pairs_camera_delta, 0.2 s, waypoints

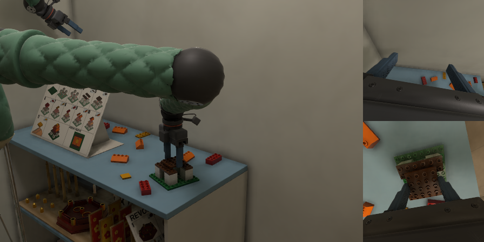R -27 134 1380, 1 95 32, 56 26 -79, 63. L -496 -411 1849, 65 46 60, 65 6 -76, 110. Base. Camera 643, -1 -95 -32

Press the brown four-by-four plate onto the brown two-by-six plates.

R: position x=+0 y=+0 z=+1 grip=-10 | L: position x=+0 y=+0 z=+0 | base forward=+0 left=+0 turn_left=+0.0
